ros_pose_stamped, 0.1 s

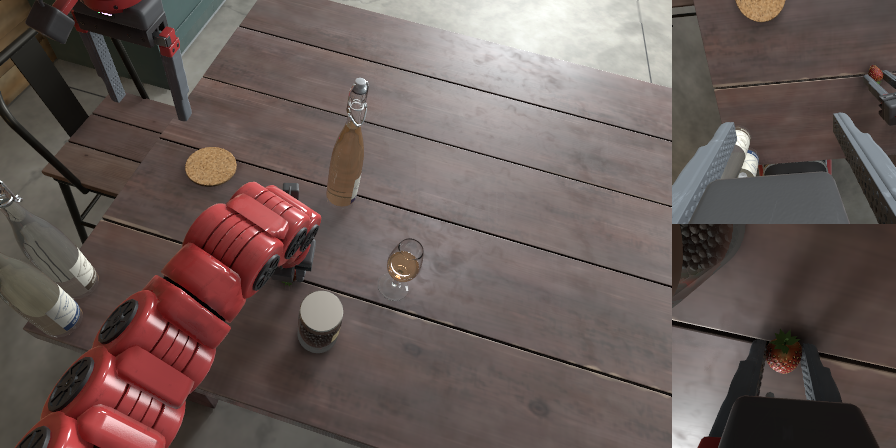R 630 -195 20, 17 3 -98, -16 99 0, 28. L 666 2 309, 0 0 -100, 0 -100 0, 80. Camera 311 -307 713, 54 8 -84, 28 -96 9
right_pose: {position: {x: 0.6296, y: -0.1949, z: 0.0204}, orientation: {x: -0.078, y: 0.993, z: 0.008, w: 0.088}}
right_gripper: {position: 0.0284}
left_pose: {position: {x: 0.6664, y: 0.0023, z: 0.3090}, orientation: {x: -1.000, y: 0.000, z: 0.001, w: 0.000}}
left_gripper: {position: 0.0800}

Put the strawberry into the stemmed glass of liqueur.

right_pose: {position: {x: 0.6293, y: -0.1951, z: 0.0228}, orientation: {x: -0.081, y: 0.993, z: 0.007, w: 0.090}}
right_gripper: {position: 0.0270}
left_pose: {position: {x: 0.6664, y: 0.0022, z: 0.3089}, orientation: {x: -1.000, y: 0.000, z: 0.001, w: 0.000}}
